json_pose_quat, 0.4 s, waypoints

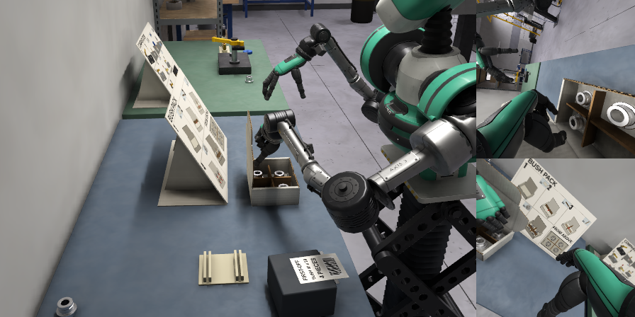R 306 -394 188, 0 0 -100, 100 0 0, 96, tips 15 -12 123, 21 106 124, 4 106 125, -13 107 122, -28 104 102. L 407 -168 79, 46 -24 -86, 46 89 0, 21, tips 15 -21 124, 15 -72 126, 6 -43 74, -10 -40 66, -21 -39 59. Base. Camera 548 1037 717, -5 -88 -47, -100 6 -1
{"right": {"position": [0.306, -0.394, 0.188], "rotation": [0.000, -0.707, -0.707, 0.000], "gripper": 0.096, "thumb": [0.015, -0.012, 0.123], "index": [0.021, 0.106, 0.124], "middle": [0.004, 0.106, 0.125], "ring": [-0.013, 0.107, 0.122], "little": [-0.028, 0.104, 0.102]}, "left": {"position": [0.407, -0.168, 0.079], "rotation": [0.261, 0.229, 0.936, -0.062], "gripper": 0.021, "thumb": [0.015, -0.021, 0.124], "index": [0.015, -0.072, 0.126], "middle": [0.006, -0.043, 0.074], "ring": [-0.010, -0.040, 0.066], "little": [-0.021, -0.039, 0.059]}, "base": [0.000, 0.000, 0.000]}

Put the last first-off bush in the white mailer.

{"left": {"position": [0.372, -0.085, 0.108], "rotation": [0.268, 0.098, 0.958, -0.027], "gripper": 0.022, "little": [-0.021, -0.040, 0.058]}}
